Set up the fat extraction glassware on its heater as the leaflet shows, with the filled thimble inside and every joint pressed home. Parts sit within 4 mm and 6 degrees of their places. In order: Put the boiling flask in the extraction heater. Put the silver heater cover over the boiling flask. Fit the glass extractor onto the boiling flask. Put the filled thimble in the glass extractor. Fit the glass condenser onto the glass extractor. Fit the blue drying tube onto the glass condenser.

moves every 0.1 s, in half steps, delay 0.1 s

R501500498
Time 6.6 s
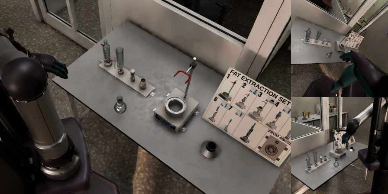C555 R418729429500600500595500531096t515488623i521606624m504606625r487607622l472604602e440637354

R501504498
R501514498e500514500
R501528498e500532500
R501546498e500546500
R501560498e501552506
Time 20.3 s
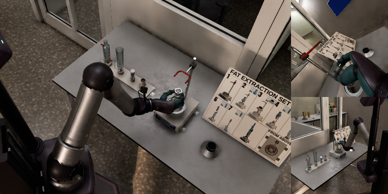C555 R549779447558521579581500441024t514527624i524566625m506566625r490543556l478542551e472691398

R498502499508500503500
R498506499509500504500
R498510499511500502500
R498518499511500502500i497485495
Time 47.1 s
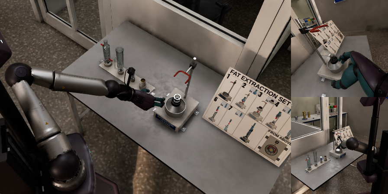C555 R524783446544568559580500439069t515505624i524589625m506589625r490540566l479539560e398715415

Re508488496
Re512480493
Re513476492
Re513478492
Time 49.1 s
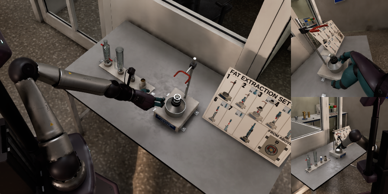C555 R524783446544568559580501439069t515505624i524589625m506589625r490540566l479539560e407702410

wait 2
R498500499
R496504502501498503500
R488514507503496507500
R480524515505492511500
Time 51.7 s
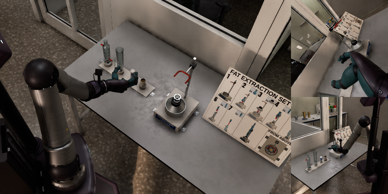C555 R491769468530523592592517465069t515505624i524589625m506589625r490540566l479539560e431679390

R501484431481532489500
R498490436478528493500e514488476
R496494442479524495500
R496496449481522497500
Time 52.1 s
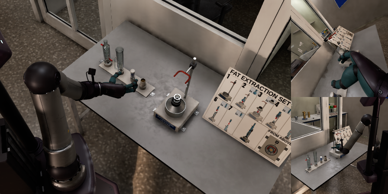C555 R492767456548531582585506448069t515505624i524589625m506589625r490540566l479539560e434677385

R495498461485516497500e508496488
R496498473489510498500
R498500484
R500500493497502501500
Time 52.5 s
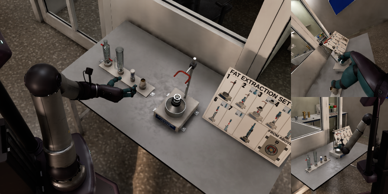C555 R491767450555537575580500440069t515505624i524589625m506589625r490540566l479539560e435676382

hold
R499498497
hold
hold
R498502503
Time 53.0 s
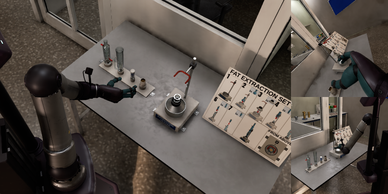C555 R491767449556538574580500440069t515505624i524589625m506589625r490540566l479539560e436675382

R495508511503500499500
R487520527506500494500
R477534545510500492500
R465550566514500490500
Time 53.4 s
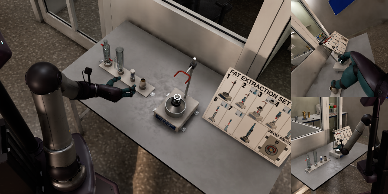C555 R490769452556535575580500440069t515505624i524589625m506589625r490540566l479539560e435677385

R459560579515500488500i500499500m500499500
R453568587518500488500
R452570588519500486500
R454570590519500486500
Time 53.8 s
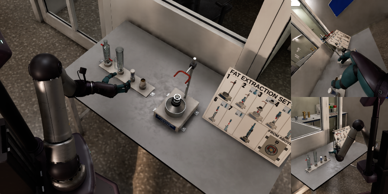C555 R483778466559525577580500439068t515505624i524588625m506588625r490540566l479539560e430687403

R455568588519500486500
R456564586518500488500e457606577
R457560585516498487500t500501500i500499500
R461550582515498488500
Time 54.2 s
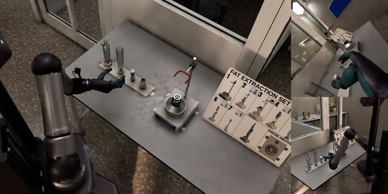C555 R476789481560512579579500439068t515505624i524588625m506588625r490540566l479539560e424705419

R471540579514498490500t500502500
R478530572510500492500t500501500m500499500
R485522562509500494500
R490514544
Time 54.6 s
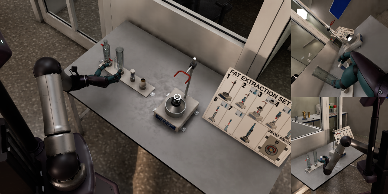C555 R471796495561502579579500439066t515506624i524587625m506588625r490540566l479539560e419722428

R494508527504498498500
hold
R499500504
hold
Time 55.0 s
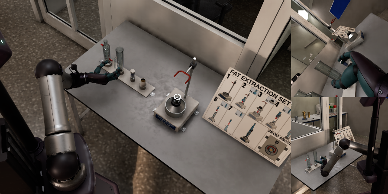C555 R470797499560500580580500440066t515506624i524587625m506587625r490540566l479539560e419725429

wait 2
R502498501
R505498503499500502500t500502500i500499500
R509500511495500504500t500501500m500499500
R515502520491500506500t500502500
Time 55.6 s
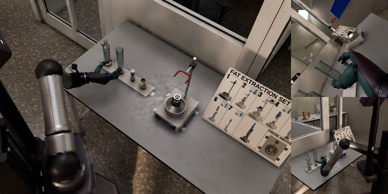C555 R470797500560501580580500440065t515507624i524587625m506587625r490540566l479539560e419725430

R522502532490500508500t500507500i500496500m500497500r500500499l500500499
R528502538490500508500t500503500i500497500m500497500r500501500l500501500
R529502536491500506500t500508500i500496500m500496500r500500499l500500499
R526500532494500506500t500500501r500500501l500500501
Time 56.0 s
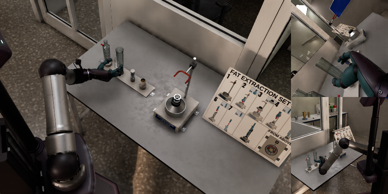C555 R474798506560508579580500440057t515512624i524584625m506584625r490540566l479539559e423726431

R521500526t500506500i500497500m500498500r500500499l500500499
R517500521t500497500i500499500r500500501l500500501
R511500512
R507498507i500501500
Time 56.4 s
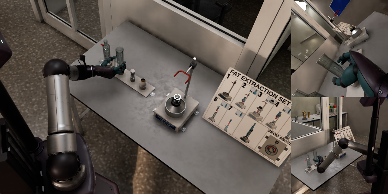C555 R477798510560510579580500439053t515514624i524581625m506582625r490540566l479539559e426727432

hold
Rr500500499
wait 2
Rt500505500i500495500m500495500
hold
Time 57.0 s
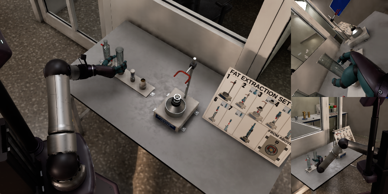C555 R478798510560510579580500440056t515511624i524582625m506582625r490540566l479539560e426727432

Rt500505500i500495500
Rt500504500i500495500m500496500
Rt500504500i500495500m500496500
Rt500504500i500495500m500496500
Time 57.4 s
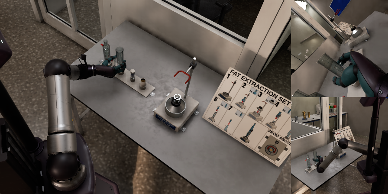C555 R478798510560510579580500440044t515517624i524575625m506576625r490540566l479539560e426727432

Rt500504500i500495500m500496500
Rt500504500i500495500m500496500
Rt500499500i499500500m500496500
Rt501514497i499494498m500495498r500500499l500500499
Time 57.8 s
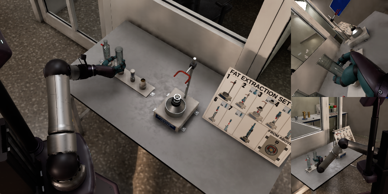C555 R478798510560510579580500440038t515518625i524571626m506572625r490540566l479539560e426727432

Rt502529492i498487497m500489496r500500497l501500497
Rt504541485i498481494m500484493
Rt504538486m500483494r500500497
Rt504538486i498479494m499481493r500500497l501500497
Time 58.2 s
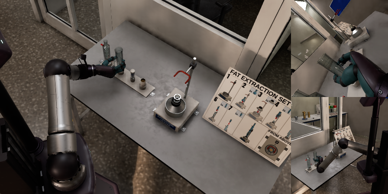C555 R478798511560510579580500440034t515522624i523570625m507572625r490540563l479539557e426727432

hold
Ri498480494r500500497
R499494497r500501497l500500498
R499486497
R498476499
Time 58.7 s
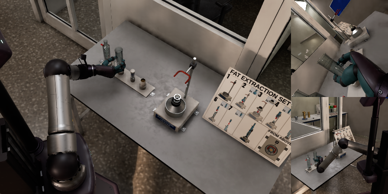C555 R478798510560510579580500440033t515522624i524570625m506571625r490540560l479539554e426727432

R499464497t504538485r500501498l500501498
R499456494e495470487
R498444484
R497432472r499501499l500501499
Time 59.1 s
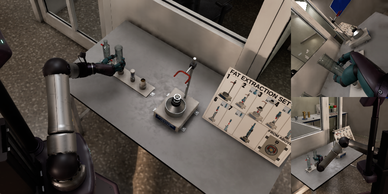C555 R478792510560510579580500440033t515522624i524570625m506571625r490541557l479540552e426722429

R496418456
R496408445
R500410435
R509418429
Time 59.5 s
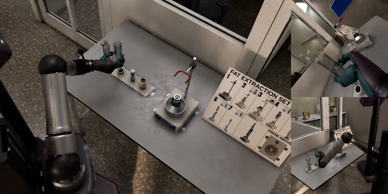C555 R477781504560511579580500440033t515522624i524570625m506571625r490542556l478541551e426712424

R529434421
R547448416e513434446
R563460410
R567466408
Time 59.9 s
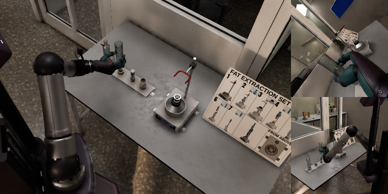C555 R483769490560511579580500440033t515522624i524570625m506571625r490542556l478541551e429695412

R570470407
R573470407
R573470407
R574470405
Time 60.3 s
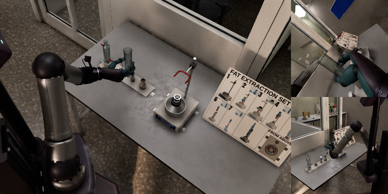C555 R494764475560510579580500440033t515522624i524570625m506571625r490542556l478541551e433687403

R571472406
R572476408
R573480417e521474459
R576486426
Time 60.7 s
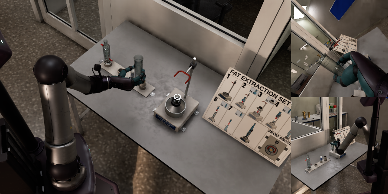C555 R507759460560510579580500440033t515522624i524570625m506571625r490542556l478541551e438681394

R578490434
R580496443
R580498446
R582500447
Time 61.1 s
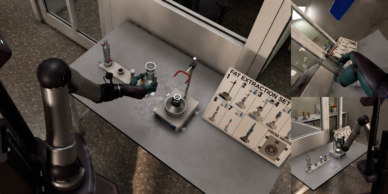C555 R518758451560510579580500440033t515522624i524570625m506571625r490542556l478541551e441679391

R580500446
R579498447
R572498450
R565498454
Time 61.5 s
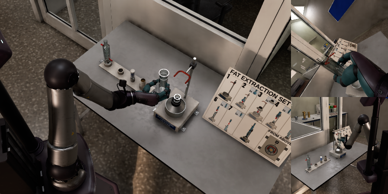C555 R533758442560510579580500440033t515522624i524570625m506571625r490542556l478541551e448679391

R547498466
R529498479
hold
R504498493
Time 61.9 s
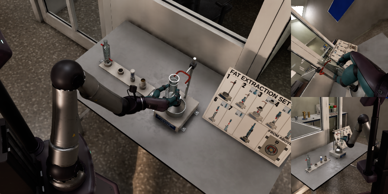C555 R541758437560510579580500440033t515522624i524570625m506571625r490542556l478541551e451680390

hold
hold
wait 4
R497496498t503538485r500501499l500501499
hold
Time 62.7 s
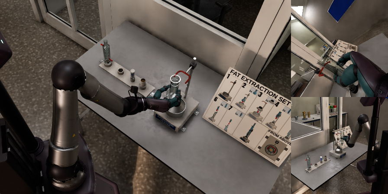C555 R542758436560510579580500440033t515522624i524570625m506571625r490542556l478541551e451680390

hold
hold
R500498500
R504498505
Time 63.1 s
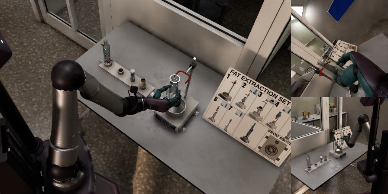C555 R541758436560510579580500440033t514522624i524570625m506571625r490543556l478542550e451680390

R509498511
R515500520
R521500529499500502500e503512521
R525500534
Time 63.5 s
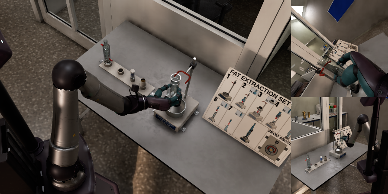C555 R543758438560510579580500440033t514522624i524570625m506571625r490543556l478542550e452680391

R525500534
R522500532
R519500525
R514500522
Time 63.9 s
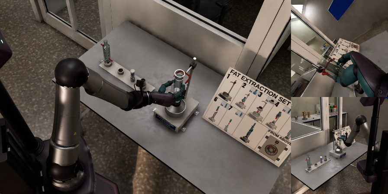C555 R547759444560511579580501440033t514522624i524570625m506571625r490543556l478542550e453683395

R510500514
R506500506502500501500
hold
hold
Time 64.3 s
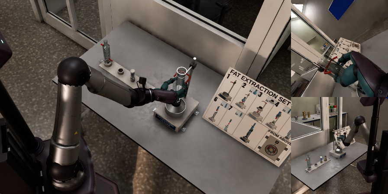C555 R549759448560511579580501440033t514522624i524570625m506571625r490543556l478542550e454684397

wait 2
R499498497t505537486
R499500497501500503500
R501504496502500504500
R502508497
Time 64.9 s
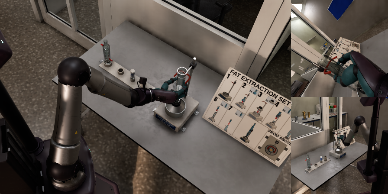C555 R549759448560511579580502440033t514522624i524570625m506571625r490543556l478542550e454684397

R502514497
R501518498
R499518497
R498516499
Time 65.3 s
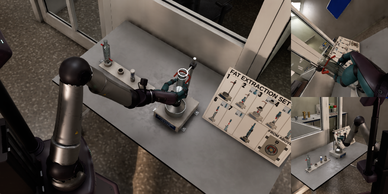C555 R550762447560512579580503440033t515522624i524570625m506571625r490543556l478542550e455685399

R498514496
R498510499
hold
hold
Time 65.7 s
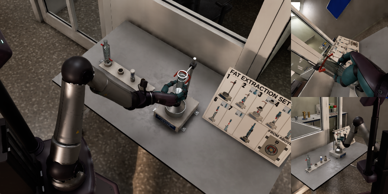C555 R550765447560512579580503440033t515522624i524570625m506571625r490543556l478542550e456687400

hold
R498498496
hold
R498500496
R499502497
R499506497
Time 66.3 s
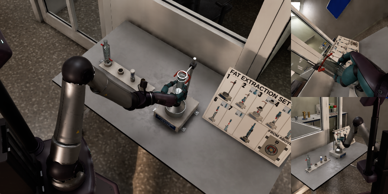C555 R550765447560512579580503440033t515522624i524570625m506571625r490543556l478542550e456687401

R499508497
R497508498
R497508498
R497508498
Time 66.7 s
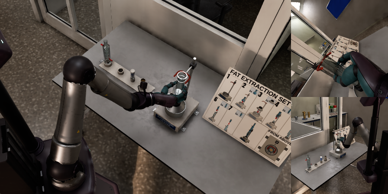C555 R550766447560511579580503440033t515522624i524570625m506571625r490543556l478542550e457688401

R498510499
hold
R497508498
hold
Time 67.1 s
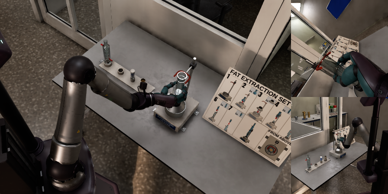C555 R550767447560511579580503439033t516522624i524570625m506571625r490543556l478542550e457688402

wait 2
R497508498
R497510498
R497512498
R497514498
R497516498
hold
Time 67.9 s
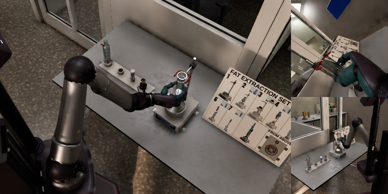C555 R550767447560510579580502439033t517522624i524570625m506571625r490543556l478542550e457689403

R498514499499500504500
hold
hold
R497514498
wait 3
R497512498
R497510498
R497506498t501537485
R497500498
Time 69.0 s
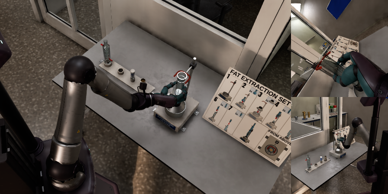C555 R550767447560510579579502439033t517522624i525570625m507571625r490543556l478542550e457689403

R498496499
R498494499
R497492498
R498492496
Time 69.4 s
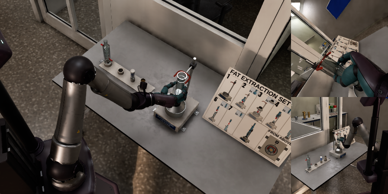C555 R550766447560512579579503439033t515522624i524570625m506571625r490543556l478542550e457688401

hold
hold
R499496497
R499502497t503529491i499485496m500486495
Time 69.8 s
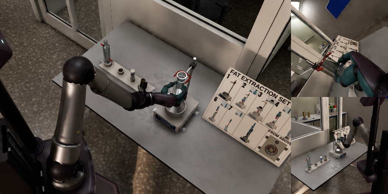C555 R550765447560512579579504439033t514522624i524570625m506572625r490543556l478542550e456687400

Rt501510498i500495499m500495499
R498502499t500499500i500501500m500501500
Rt500497500i499503500m500503500e494504506
Rt500496500i499505500m500505500
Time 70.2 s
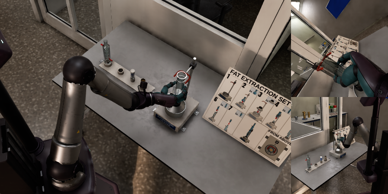C555 R550766447560512579579504439037t514520624i524571625m506573625r490543556l478542550e456687401

Rt500486500i500515500m500515500r500498504l500498504
Rt501488500i500513500m500513500r500499504l500499503
Rt501492500i500508500m500506500r500498507l501498506
Rt501499500i500501500l501499502
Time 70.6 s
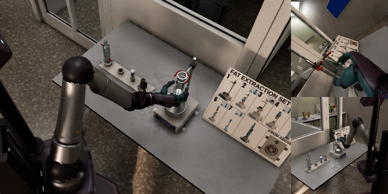C555 R550766447560512579580504439059t514510624i524583625m506585625r490541558l478540553e456688401

Rr500500504l501498503
Rr500500502l501499503
Rt500501500r500500502
Rr500500502
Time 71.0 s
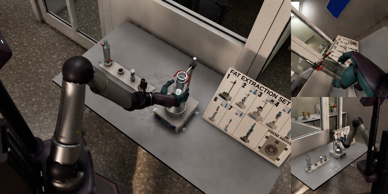C555 R550766447560512579580504439061t515508624i524584625m506584625r490541564l479539557e456688401

Rr500500502
Rl500501501
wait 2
R496498495
R494498491
R485498480
